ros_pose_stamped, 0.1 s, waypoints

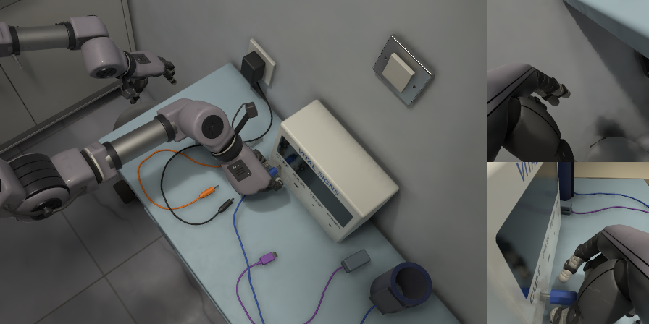R 640 -412 877, 56 -3 -83, -21 -97 -10, 17, tips 13 23 124, 22 68 125, 5 43 70, -11 40 62, -27 38 56. L 595 -12 734, 0 0 -100, -100 0 0, 96, tips 15 12 123, 26 -105 124, 5 -106 125, -16 -106 122, -40 -102 103. Camera 270 -651 1855, 31 27 -91, 79 -61 9
right_pose: {position: {x: 0.6397, y: -0.4120, z: 0.8766}, orientation: {x: -0.950, y: 0.116, z: -0.291, w: 0.019}}
right_gripper: {position: 0.0172}
right_thumb: {thumb_x: 0.0132, thumb_y: 0.0234, thumb_z: 0.1241}
right_index: {index_x: 0.0224, index_y: 0.0685, index_z: 0.1252}
right_middle: {middle_x: 0.0050, middle_y: 0.0428, middle_z: 0.0697}
right_ring: {ring_x: -0.0114, ring_y: 0.0401, ring_z: 0.0619}
right_little: {little_x: -0.0271, little_y: 0.0377, little_z: 0.0562}
left_pose: {position: {x: 0.5946, y: -0.0123, z: 0.7338}, orientation: {x: 0.707, y: -0.707, z: 0.000, w: 0.000}}
left_gripper: {position: 0.0960}
left_thumb: {thumb_x: 0.0150, thumb_y: 0.0120, thumb_z: 0.1231}
left_index: {index_x: 0.0259, index_y: -0.1054, index_z: 0.1244}
left_middle: {middle_x: 0.0050, middle_y: -0.1062, middle_z: 0.1253}
left_ring: {ring_x: -0.0161, ring_y: -0.1063, ring_z: 0.1217}
left_little: {little_x: -0.0397, little_y: -0.1020, little_z: 0.1032}

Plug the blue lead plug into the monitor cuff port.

right_pose: {position: {x: 0.6405, y: -0.4116, z: 0.8766}, orientation: {x: -0.950, y: 0.114, z: -0.289, w: 0.018}}
right_gripper: {position: 0.0181}
right_thumb: {thumb_x: 0.0135, thumb_y: 0.0226, thumb_z: 0.1243}
right_index: {index_x: 0.0225, index_y: 0.0693, index_z: 0.1252}
right_middle: {middle_x: 0.0050, middle_y: 0.0434, middle_z: 0.0730}
right_ring: {ring_x: -0.0115, ring_y: 0.0401, ring_z: 0.0646}
right_little: {little_x: -0.0274, little_y: 0.0372, little_z: 0.0586}
left_pose: {position: {x: 0.5948, y: -0.0120, z: 0.7336}, orientation: {x: 0.707, y: -0.707, z: 0.000, w: 0.000}}
